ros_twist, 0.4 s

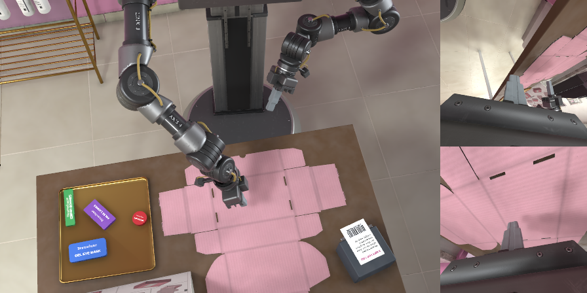R 609 -30 865, 15 32 -94, -99 -2 -16, 0. L 290 82 867, 58 -41 -71, 82 29 50, 0. Base. Camera 1203 -71 2391, -46 -1 -89, 6 100 -4

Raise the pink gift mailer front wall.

right_twist: {linear: {x: 0.089, y: 0.007, z: -0.080}, angular: {x: 0.00, y: -0.17, z: 0.02}}
right_gripper: {position: 0.001}
left_twist: {linear: {x: 0.005, y: -0.006, z: -0.043}, angular: {x: 0.00, y: 0.00, z: 0.03}}
left_gripper: {position: 0.000}
cmd_vel: {linear: {x: 0.000, y: 0.000}, angular: {z: 0.000}}
